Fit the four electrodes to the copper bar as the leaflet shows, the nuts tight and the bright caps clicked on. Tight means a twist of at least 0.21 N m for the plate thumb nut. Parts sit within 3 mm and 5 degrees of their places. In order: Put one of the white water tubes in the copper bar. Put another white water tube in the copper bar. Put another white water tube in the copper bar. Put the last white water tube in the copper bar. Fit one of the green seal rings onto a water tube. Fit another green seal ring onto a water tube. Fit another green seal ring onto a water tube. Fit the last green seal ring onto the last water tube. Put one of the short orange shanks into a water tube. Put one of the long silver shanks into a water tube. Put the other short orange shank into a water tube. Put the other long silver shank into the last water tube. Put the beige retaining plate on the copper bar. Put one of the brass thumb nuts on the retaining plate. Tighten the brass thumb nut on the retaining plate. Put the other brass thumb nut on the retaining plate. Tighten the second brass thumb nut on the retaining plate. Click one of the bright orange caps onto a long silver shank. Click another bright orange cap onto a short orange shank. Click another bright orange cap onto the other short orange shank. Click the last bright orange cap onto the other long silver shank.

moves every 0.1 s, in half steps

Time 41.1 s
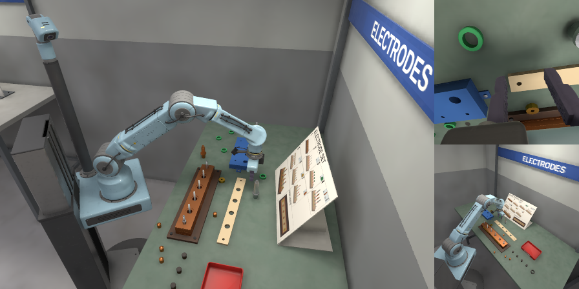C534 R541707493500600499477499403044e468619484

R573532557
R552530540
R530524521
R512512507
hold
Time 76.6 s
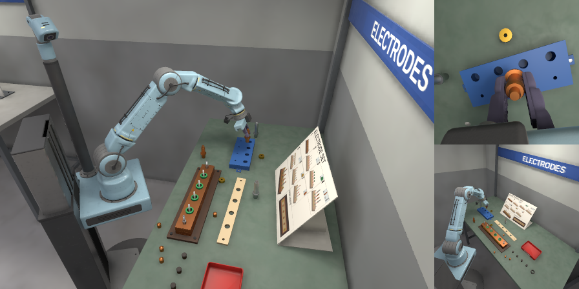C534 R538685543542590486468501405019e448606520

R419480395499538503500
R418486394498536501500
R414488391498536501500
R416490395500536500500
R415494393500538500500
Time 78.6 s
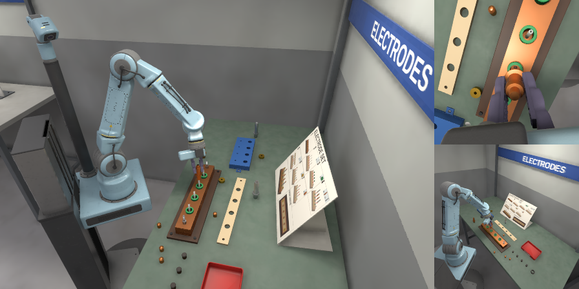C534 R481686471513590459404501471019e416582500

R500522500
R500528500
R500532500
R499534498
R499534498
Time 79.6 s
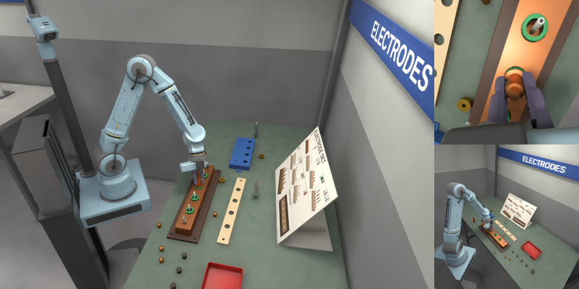C534 R481700471513590460404501470019e428588506

hold
hold
hold
R500500500500500500513
R503500501
hold
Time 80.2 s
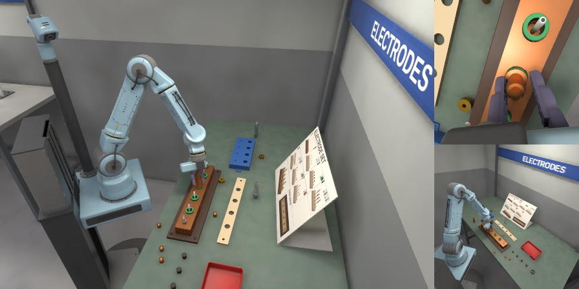C534 R482700471513591460404501470032e429588506

hold
hold
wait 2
R501478502
R504450502500498500500
R510416512500490500500
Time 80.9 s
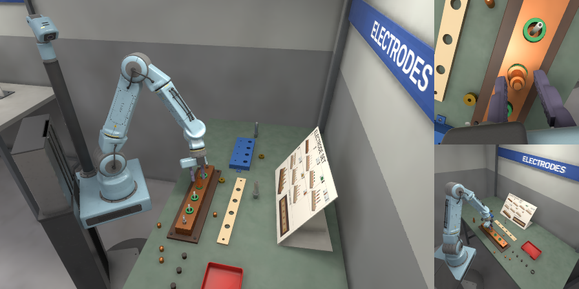C534 R482693471514590460405501469032e425586503

R521396529500482500500
R537410560500470500500
R555434591500460500500
R567462609500456500500
R570480614500458500500
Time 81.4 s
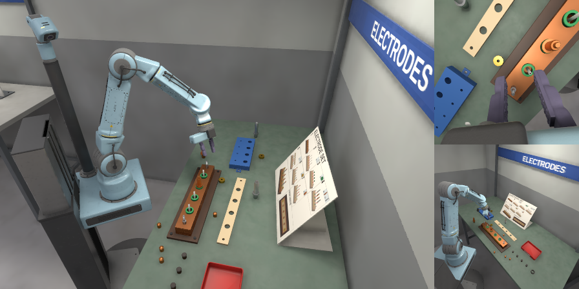C534 R495674493526591466420501440032e414581501

R572490620500458500500
R568496618500460500500
R568502618499460498500
R570508617499460498500
R570512617502460499500
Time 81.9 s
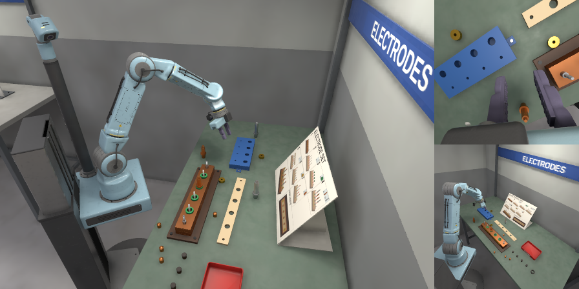C534 R512673522536590476445500417032e426588512

R570514617502460499500
R567518616500460500500
R568520618500460500500
R570524617502460499500
R570526617502460499500
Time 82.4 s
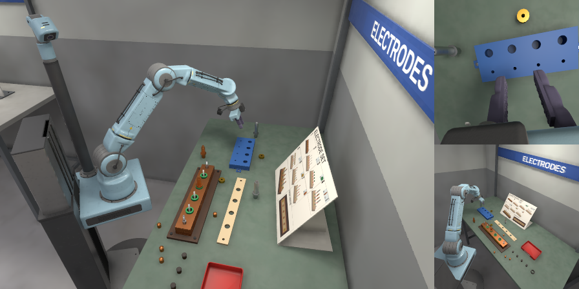C534 R533679558542590492484499401032e442603524

R566530615502460499500
R563532610502460499500
R557532597502462499500
R549534582502466499500
R539530563501470497500
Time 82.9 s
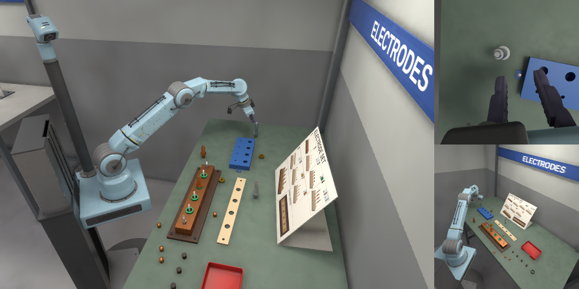C534 R546686583542591506516500401032e459628534

R529530543501474497500
R515520523502482499500
R507508507
hold
R500500500
hold
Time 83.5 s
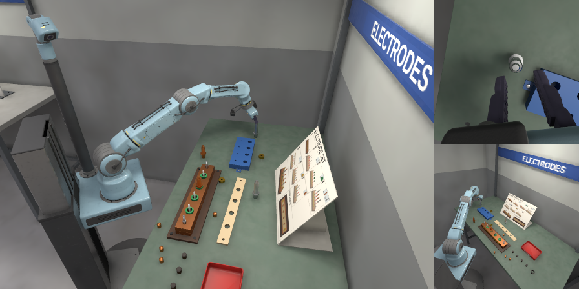C534 R550691589541590512529500404032e463637536

R504518502
R512552504
R517576503
R518582502
R514560500500500500468
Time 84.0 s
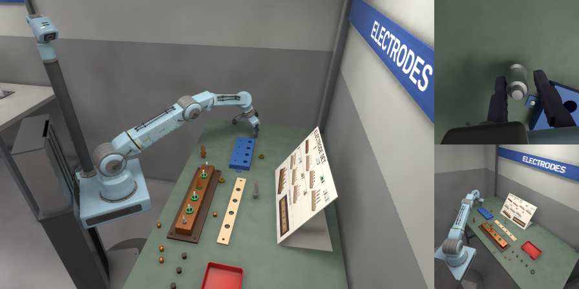C534 R554706590541590512529500404032e466646538

R508530497
R502506496
hold
hold
hold
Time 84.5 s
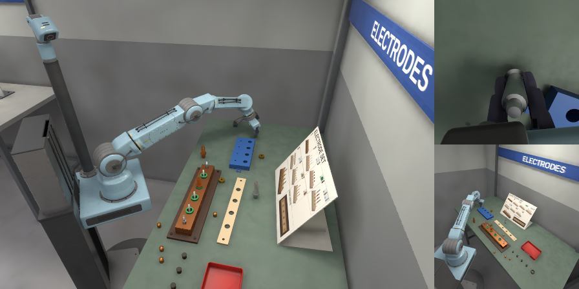C534 R554708590541590512529500404019e467649538

hold
hold
R496478493500506500500
R490456485500512500500
R478444467499518498500
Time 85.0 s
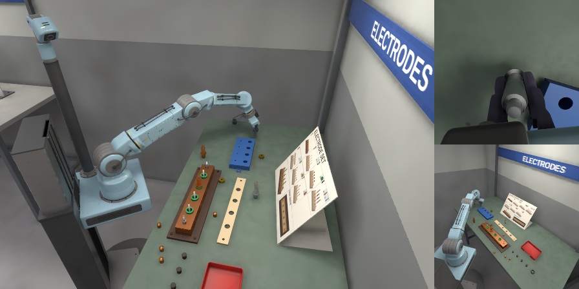C534 R553703587542590510523500403019e466645537

R465446447500526500500e471402471
R456446433500530500500e466396463
R449452423498532501500
R441460414498532501500
R432464404500536500500
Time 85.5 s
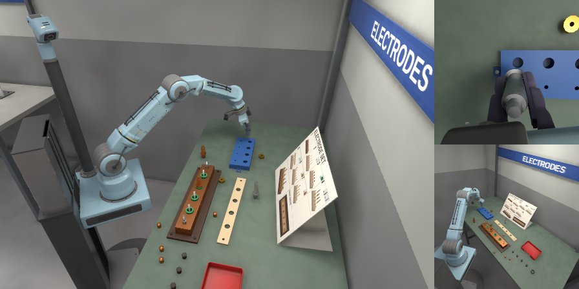C534 R541691569543590499497500400019e454617529

R427464393500540500500
R424468388498540501500
R421472384498540501500
R421478384498540501500
R420480383499540503500
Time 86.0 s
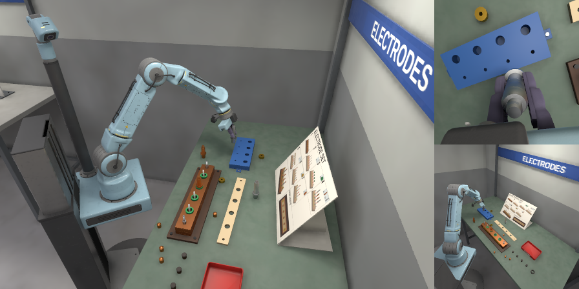C534 R520683539540590484461501408019e435596519

R420482383499542503500
R421486384498542501500
R420488385500542500500
R419492384500542500500
R422498389498544501500
